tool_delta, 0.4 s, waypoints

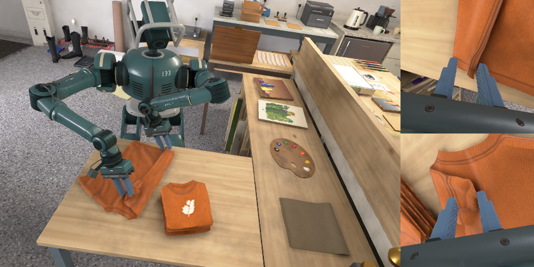R -181 760 597, 35 89 -28, -86 42 27, 29. L -66 761 866, 41 90 -13, -86 43 26, 28. Base. Camera 802, 7 61 79, 99 -12 0

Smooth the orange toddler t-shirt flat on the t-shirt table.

R502500489500500500503 L501501488500500500503 B500500500
